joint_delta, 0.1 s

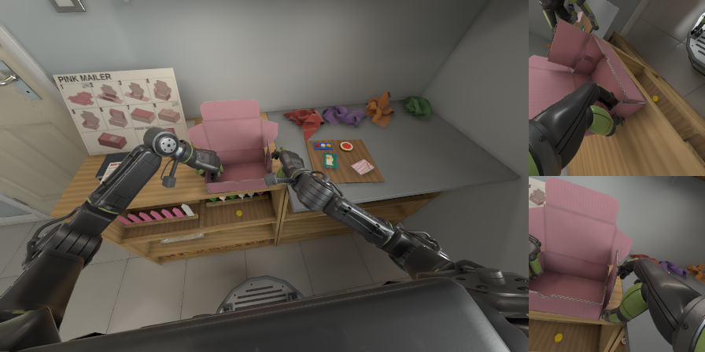R joints 21 34 -43 131 -5 -72 76, 472 -98 88, 44 34 -83, 90 -22 38, 75, tips 15 2 124, 23 91 125, 6 92 125, -10 40 66, -21 39 60. L joints 48 32 -46 94 66 -78 -53, 516 129 34, 27 16 -95, -2 99 17, 4, tips 15 -36 124, 23 -54 124, 6 -55 123, -10 -43 56, -22 -42 51. Torso joints 360. Base. Head -8 52. Camera 95 -11 542, 61 -9 -79, -14 -99 0

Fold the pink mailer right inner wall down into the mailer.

R485434450477334464516501t500500500i501501500m500500500r500500500l500500500 L497499497495499501496496t504471487i498509496m499508496r500500500l500500500 B500500500
